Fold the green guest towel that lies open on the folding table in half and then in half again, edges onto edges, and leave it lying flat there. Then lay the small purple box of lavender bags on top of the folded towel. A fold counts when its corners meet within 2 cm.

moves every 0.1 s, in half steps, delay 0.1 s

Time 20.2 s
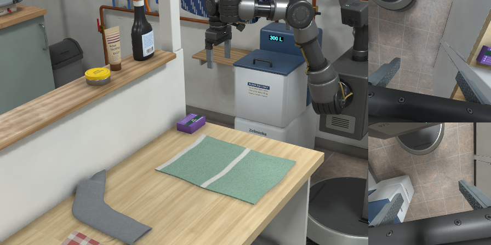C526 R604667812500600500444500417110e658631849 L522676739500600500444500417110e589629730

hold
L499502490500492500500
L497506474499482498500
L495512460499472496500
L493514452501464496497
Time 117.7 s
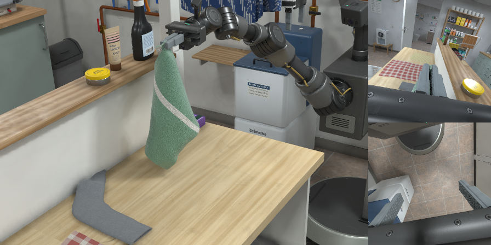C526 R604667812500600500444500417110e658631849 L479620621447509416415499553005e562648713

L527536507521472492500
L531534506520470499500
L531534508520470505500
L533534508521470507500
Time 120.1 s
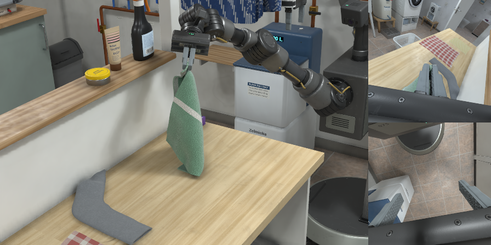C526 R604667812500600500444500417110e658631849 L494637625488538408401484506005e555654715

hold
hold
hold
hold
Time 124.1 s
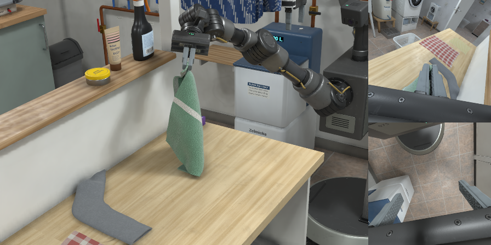C526 R604667812500600500444500417110e658631849 L494637625488538408401484506005e555654715

hold
hold
hold
hold
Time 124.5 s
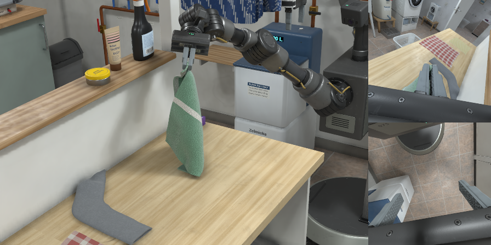C526 R604667812500600500444500417110e658631849 L494637625488538408401484506005e555654715

hold
hold
hold
hold
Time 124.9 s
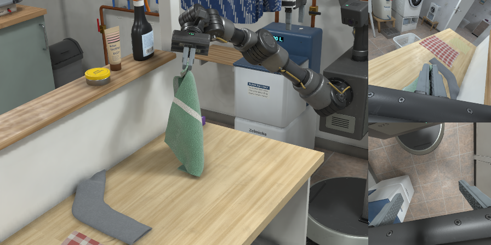C526 R604667812500600500444500417110e658631849 L494637625488538408401484506005e555654715

hold
hold
hold
L516512504510492506500
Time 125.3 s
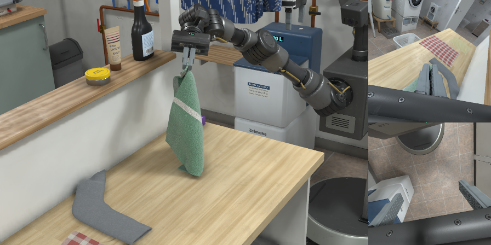C526 R604667812500600500444500417110e658631849 L494637625488538408401484506005e555654715

L531526508519484509500
L540534510526480512500
L544536511528478513500
L544538511528478513500
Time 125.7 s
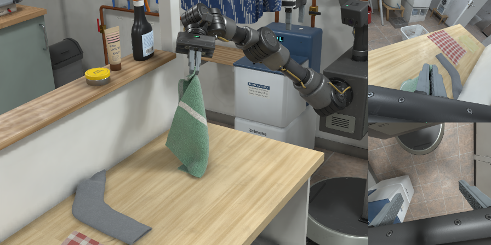C526 R604667812500600500444500417110e658631849 L500642626495549413403477493005e557653715

L545540513528476513500
L545538515528476513500
L545538513528478513500
L547540512528478513500
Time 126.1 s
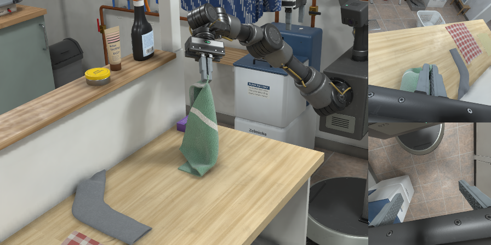C526 R603667812500600500444500417110e658631849 L509650629502565424408471473005e560649716

L549544514528476511500
L554546514525476510500
L556550516521476507500
L558552515518474505500
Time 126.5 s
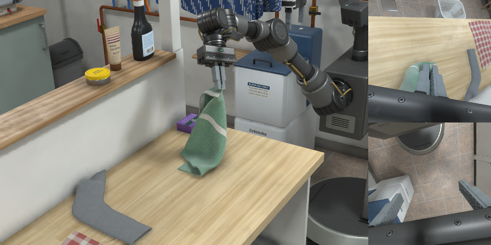C526 R604667812500600500444500417110e658631849 L520661632508579440418471451005e566643718

L558552515518474505500
L556552514519476507500
L558552513518476505500
L558550515516476506500
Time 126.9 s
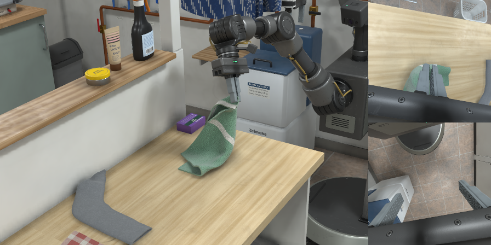C526 R604667812500600500444500417110e658631849 L532672635513587452429474434005e573638720

L556550514514478505500
L553550512511480503500
L555552512509480502500
L555552512507480502500
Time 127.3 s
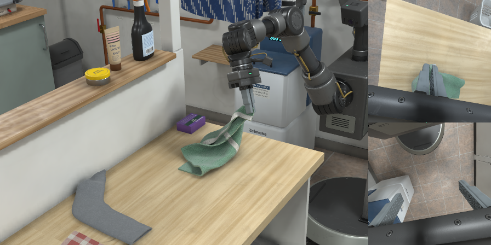C526 R604667812500600500444500417110e658631849 L543683638517591461441478423005e580634720

L556550514507482504500
L554550514507484502500
L555550512504484501500
L555550512502486501500
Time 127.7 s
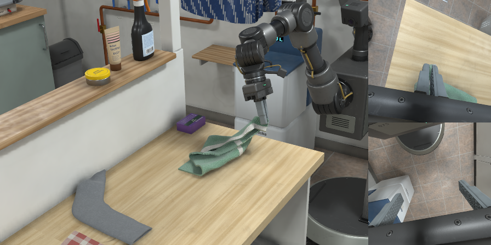C526 R604667812500600500444500417110e658631849 L553692640519592467450480416005e586631720

L557548511500490500500e529488515
L557546511498492501500e514490529
L553546512496494501500e506494531
L547542512496494501500e503496526
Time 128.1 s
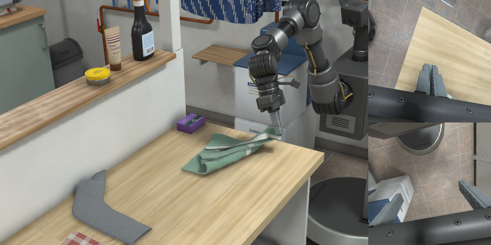C526 R604666812500600500444500417110e658631849 L565703643521592467456479413005e592628722

L542536509498494501500e498500521
L524520506
L509506502
hold
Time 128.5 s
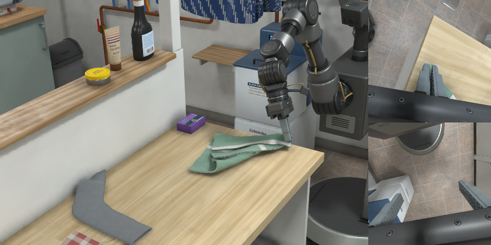C526 R604667812500600500444500417110e658631849 L572709644522592466458478412005e592628726

hold
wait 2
L501500502500500500530
hold
hold
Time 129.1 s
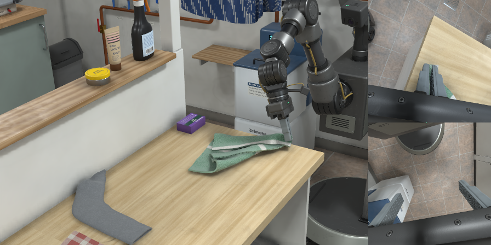C526 R604667812500600500444500417110e658631849 L572709644522592467458478412012e592628726

hold
hold
hold
L499484498500500500506e494500508
L499460496502504499500e489502520
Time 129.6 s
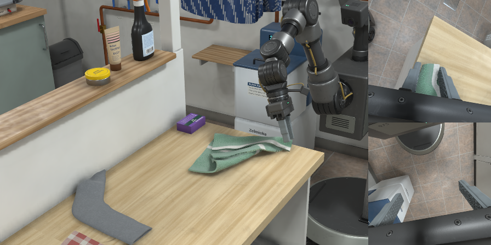C526 R604667812500600500444500417110e658631849 L572709644522592467458478412035e592628726

L487436491502510501507e480506524
L471424483504518501500e480508512
L449426472504526499505
L429444461503532497500
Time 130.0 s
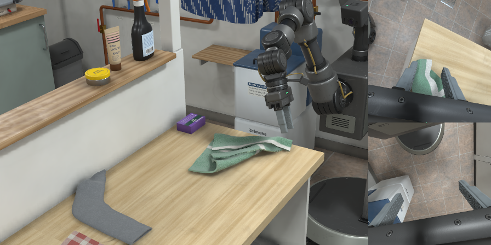C526 R604667812500600500444500417110e658631849 L568695642519592467450480416053e588629729

L416458457503536497505
L411464456503538497500
L410466460503538497503
L412472468503540497500
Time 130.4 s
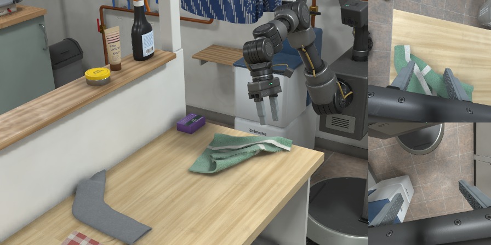C526 R604667812500600500444500417110e658631849 L551686633512593465430484431061e582633717

L411484479503540497500
L412494489503538497500
L412498495505538496503
L414500496505538495500
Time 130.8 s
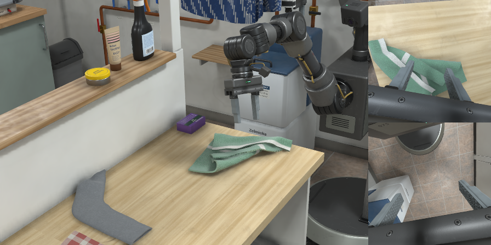C526 R604667812500600500444500417110e658631849 L532683629506594466413488452064e577639707

L420500497505534495500
L431502498503530497500
L454502500503520497500
L480500501502510499500
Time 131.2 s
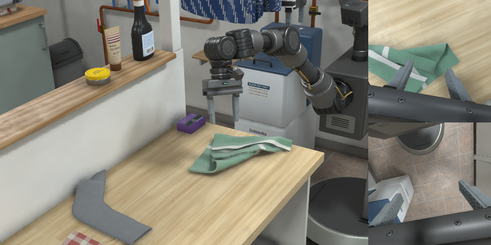C526 R603667811500600500444500417110e658631849 L517683628502595468404493473064e570648698

L496498501
hold
hold
L511524501504500499496
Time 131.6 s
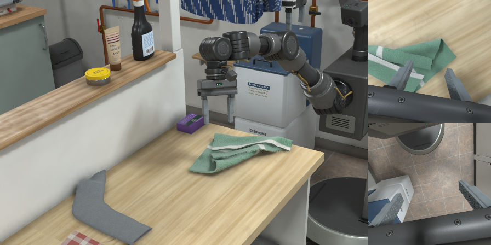C526 R604667812500600500444500417110e658631849 L516683628501595468403493476064e570648697

L520550505510500497490
L529568507515502496500
L531572506517502495497
L529578507515502496500
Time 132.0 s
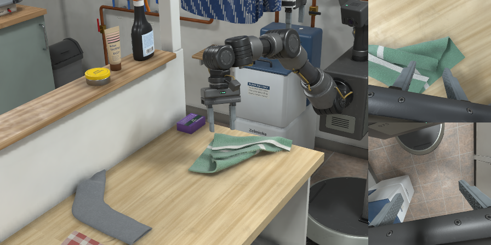C526 R604667812500600500444500417110e658631849 L519692629502597474403496476054e572646698

L521578507512502497500
L511566503
L506552498502498499500
L508528490500492500500
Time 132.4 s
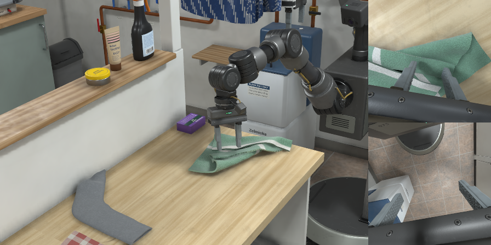C526 R604667812500600500444500417110e658631849 L523707630504598482403500477051e573646697

L511510480500484500500
L515500473501478502500
L517500471500476500500
L517498471500478500500
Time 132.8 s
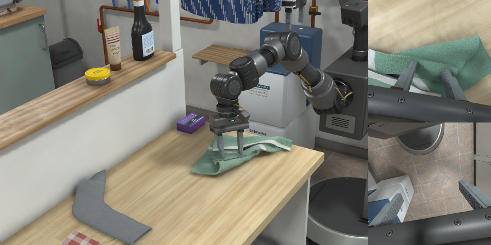C526 R604667812500600500444500417110e658631849 L525711626505598483405500467051e572648694

L517500471498478499500
L519500472498478499500
L522500473495476497500
L522498475495476497500
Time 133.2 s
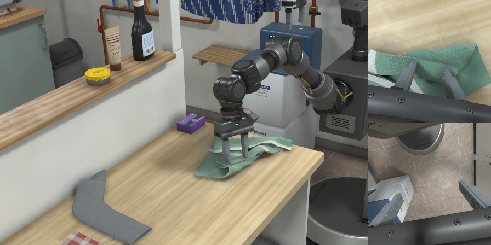C526 R604667812500600500444500417110e658631849 L529711620509598484413500451051e572651689

L522498475495476497500
L523500477498478499500
L525500477497478497500
L527500478497476497500
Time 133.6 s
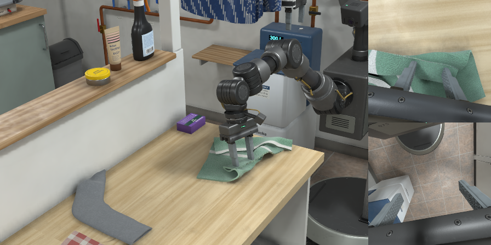C526 R604667812500600500444500417110e658631849 L534711615513598483421500438051e572652688

L523500479495478497500
L515500488498486499500
hold
hold
